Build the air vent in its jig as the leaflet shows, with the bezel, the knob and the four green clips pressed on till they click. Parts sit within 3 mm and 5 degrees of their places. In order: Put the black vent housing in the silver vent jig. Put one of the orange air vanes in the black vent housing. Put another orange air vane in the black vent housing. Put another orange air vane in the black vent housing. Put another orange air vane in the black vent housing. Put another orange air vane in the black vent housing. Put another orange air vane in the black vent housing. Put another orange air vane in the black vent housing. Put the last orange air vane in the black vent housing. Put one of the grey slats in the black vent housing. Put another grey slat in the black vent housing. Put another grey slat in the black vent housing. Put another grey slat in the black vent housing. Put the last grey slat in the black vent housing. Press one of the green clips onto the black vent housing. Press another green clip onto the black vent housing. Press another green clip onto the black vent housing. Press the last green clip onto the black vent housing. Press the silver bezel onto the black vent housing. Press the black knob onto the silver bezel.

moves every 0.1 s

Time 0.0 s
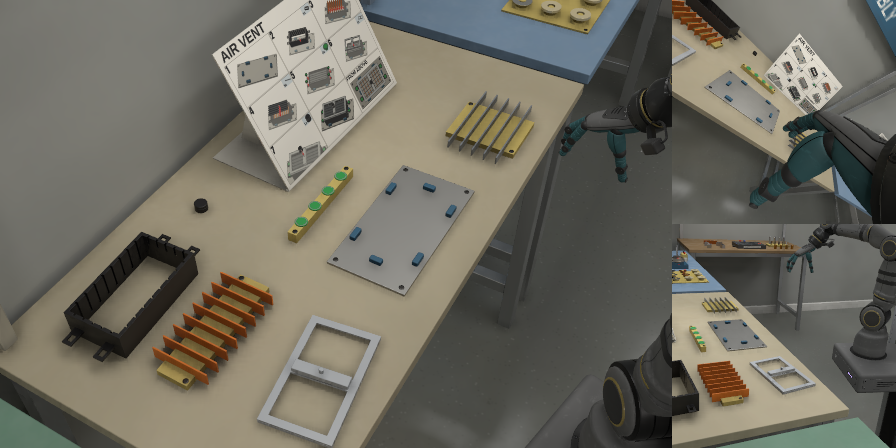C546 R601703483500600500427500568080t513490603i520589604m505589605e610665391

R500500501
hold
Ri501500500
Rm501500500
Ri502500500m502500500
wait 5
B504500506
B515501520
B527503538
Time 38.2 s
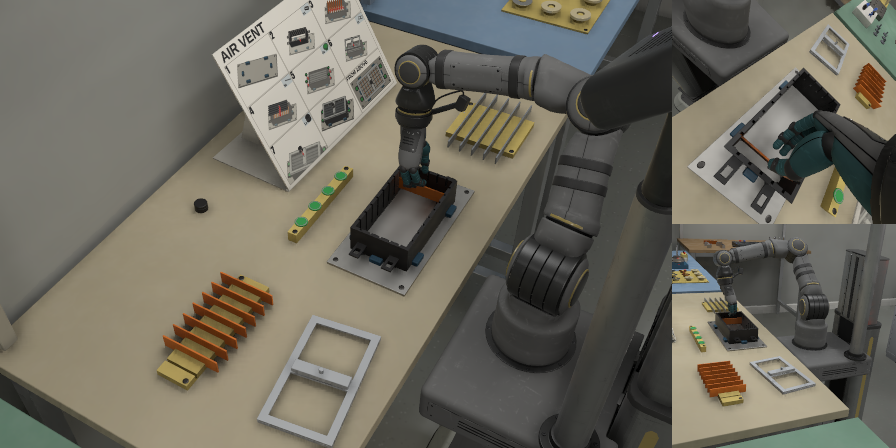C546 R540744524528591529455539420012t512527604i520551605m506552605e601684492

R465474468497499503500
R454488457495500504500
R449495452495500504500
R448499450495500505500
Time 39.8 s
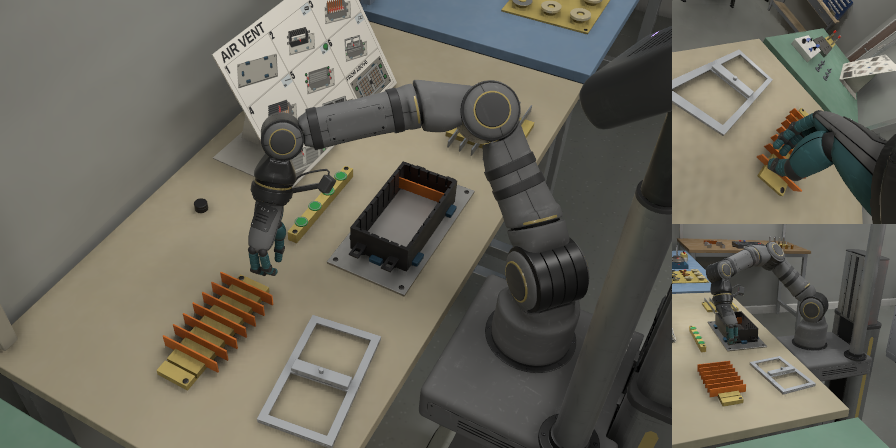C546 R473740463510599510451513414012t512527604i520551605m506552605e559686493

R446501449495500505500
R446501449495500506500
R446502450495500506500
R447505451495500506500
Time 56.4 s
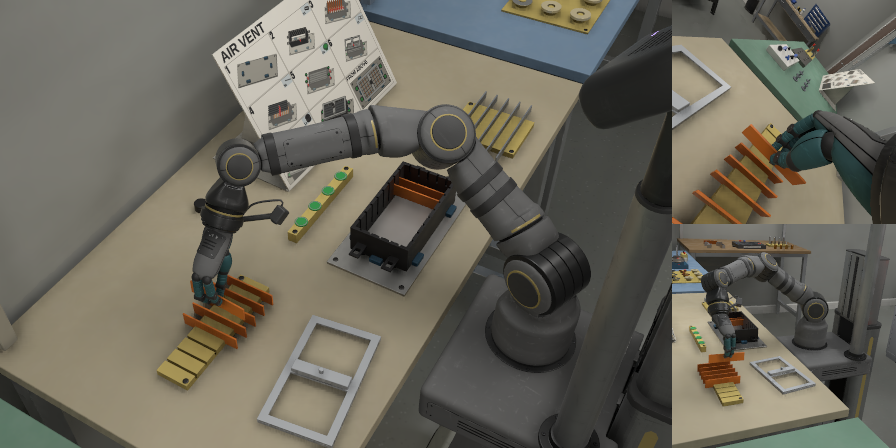C546 R456739450499600499450499414000t513534605i520546605m505546606e542693488

R555494547499500500500e557485532
R556497548
R557497548
R557498548
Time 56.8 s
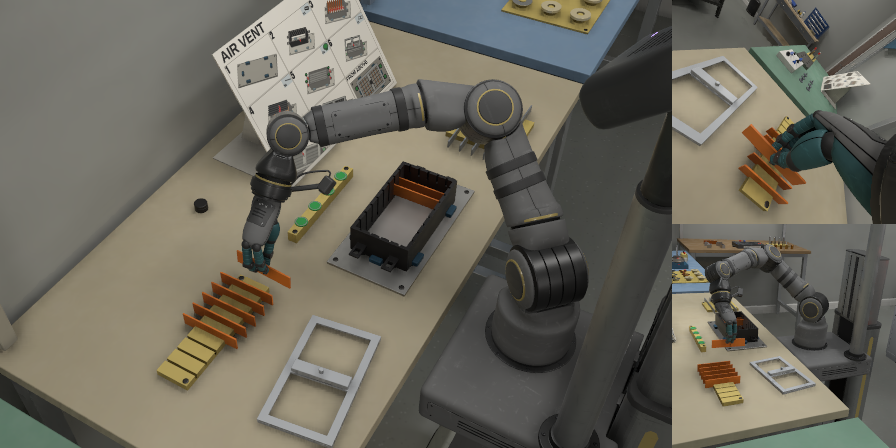C546 R474738465498600499449498414000t513534605i520546605m505546606e561689497

R557498549
R557498549
R556497549499499500500
R556497548
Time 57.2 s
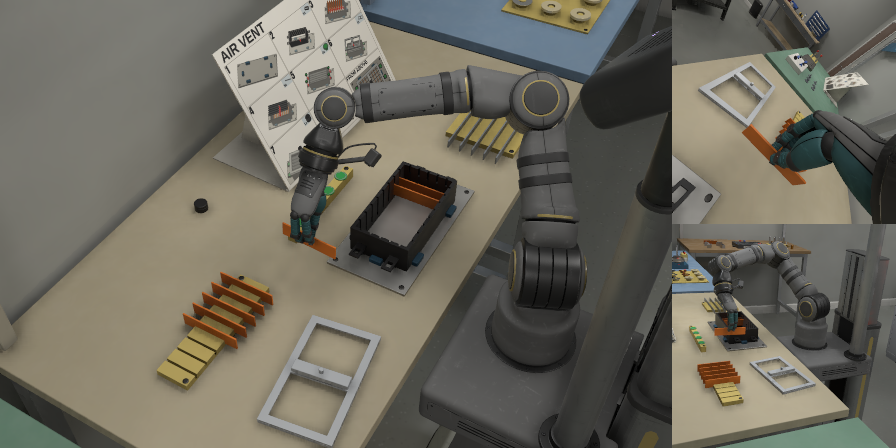C546 R492737480498600498450498414000t513534605i520546605m505546606e579687500

R556497548
R557497549e549511502
R557497549
R556498549499500500500
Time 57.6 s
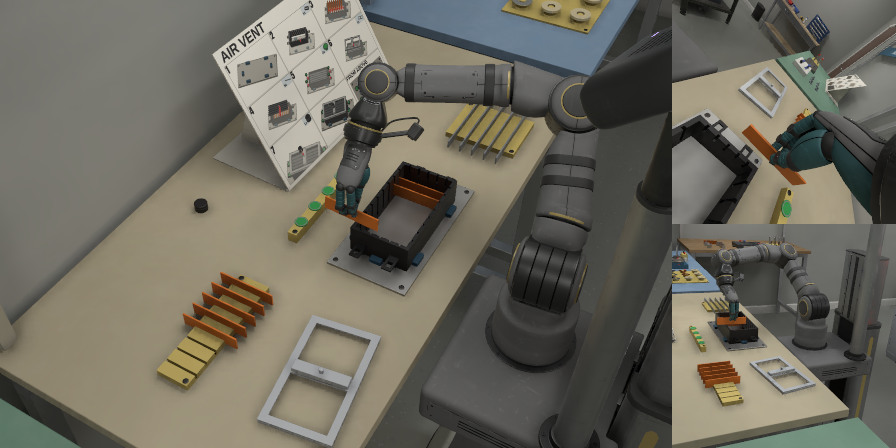C546 R510736495498600498450497413000t513534605i520546605m505546606e595690501

R556498549
R555498548
R554498547
R548502541
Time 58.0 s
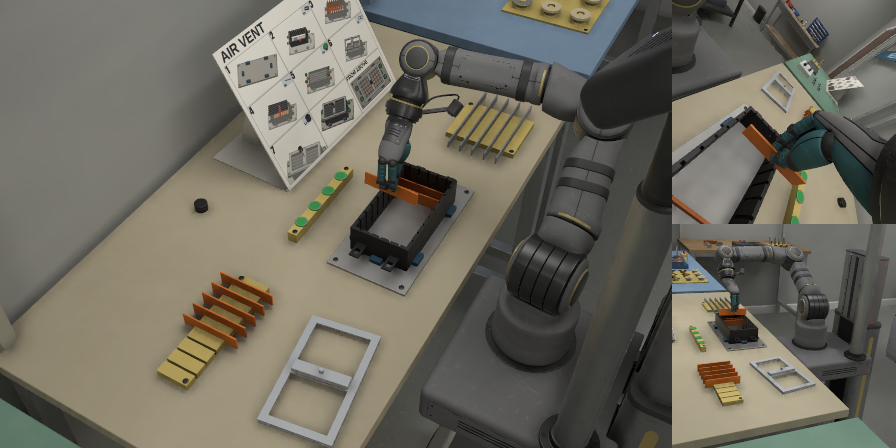C546 R527735509497600497450496414000t513534605i520546605m505546606e607694499

R538509533
R526515523
R514516513
R506514506
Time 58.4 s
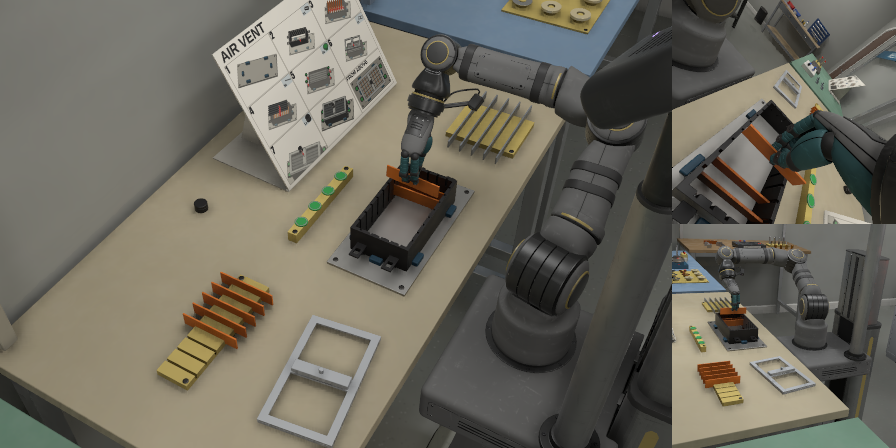C546 R535739516497600497450496414000t513534605i520546605m505546606e612697499

R502509502
R500505501
Rt499505498m500498499
hold
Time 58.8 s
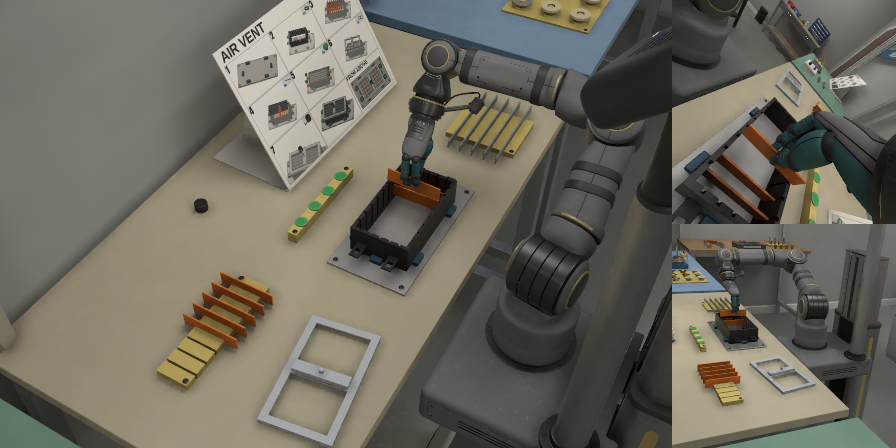C546 R536741517498600497450496414000t513534605i520546605m506546606e612698499

hold
hold
hold
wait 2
R499501499
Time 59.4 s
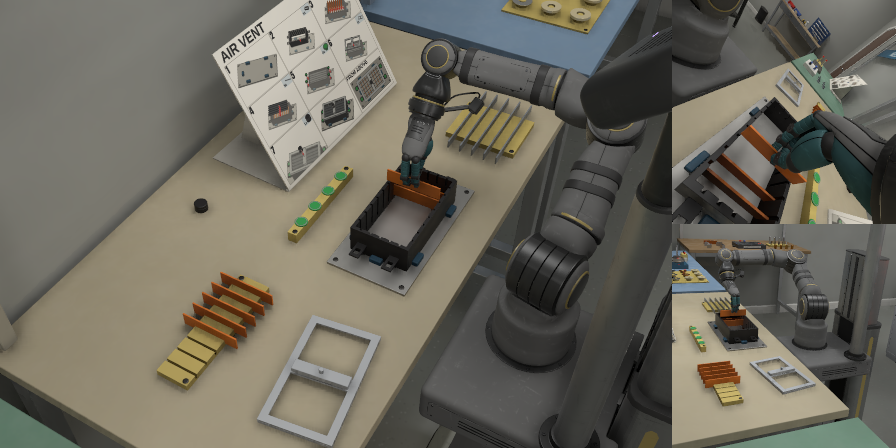C546 R536741517498600497450496413000t512534605i520546605m506546606e612698499

hold
hold
R499500500
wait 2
R500501501
R501502501
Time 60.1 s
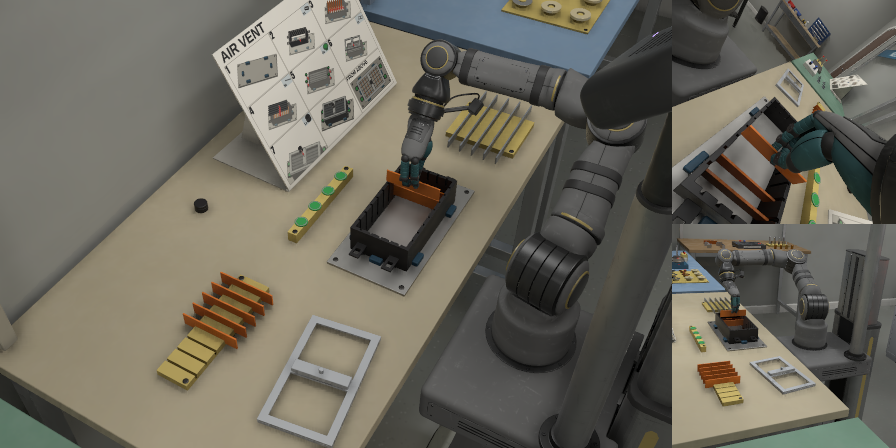C546 R536741517498600497450496413000t512534605i520546605m506546606e612698499

R502503501t501505498
R501503500
R500503500
R499503499
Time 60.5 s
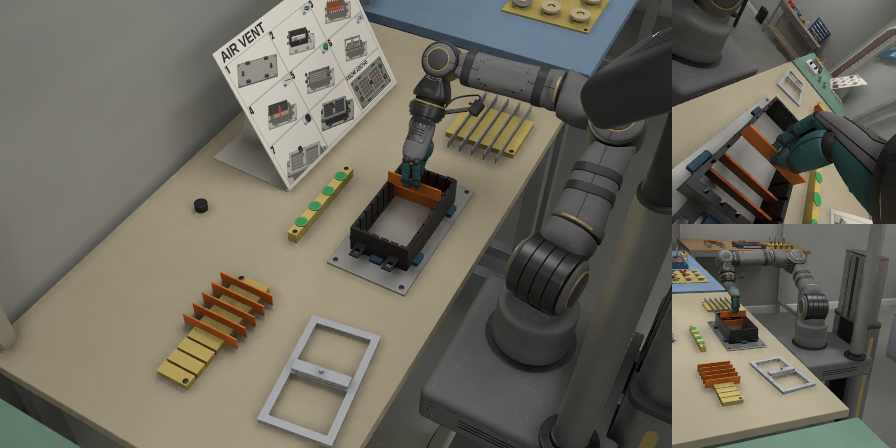C546 R536742517498600497450496413000t513534604i520546605m506546606e612698499

R499504500
R499504500
hold
hold
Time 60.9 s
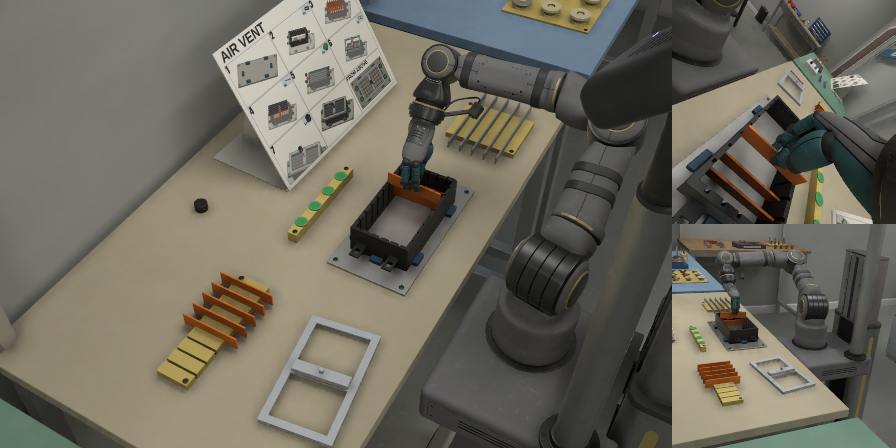C546 R536744517498600497450496413000t513534604i520546605m506546606e613698499

R500501500
hold
hold
hold
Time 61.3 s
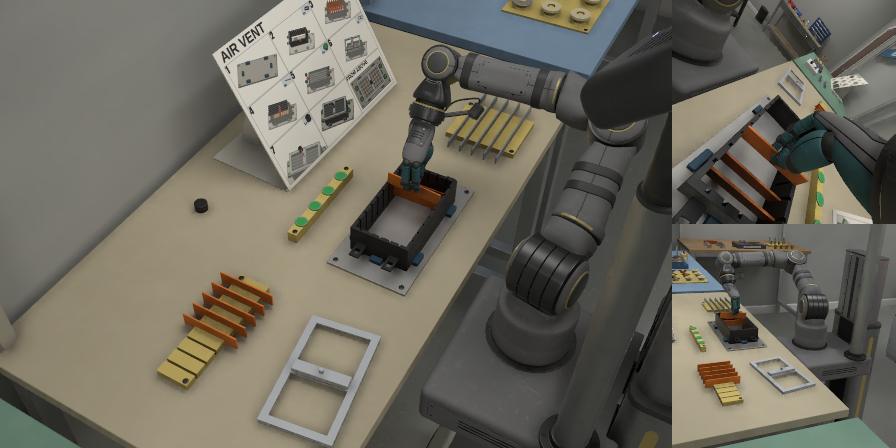C546 R536744517498600497450496413000t513534604i520546605m506546606e613699499

R500500499
R501500499500499500500
R501500499500498500500
R500500499
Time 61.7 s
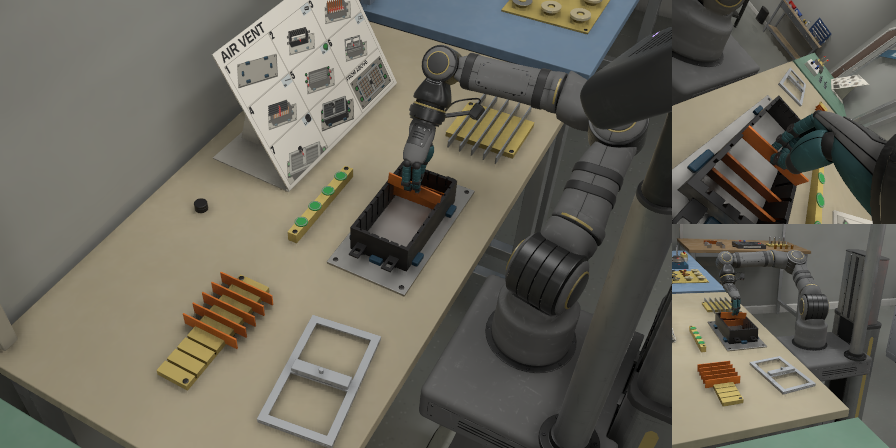C546 R537744516498600497450496413000t513534604i520546605m506546606e613699499

R499500500499499499500
R499500500499500498500m500498499
R499500501498500498500t500504499
R498500501498500497500
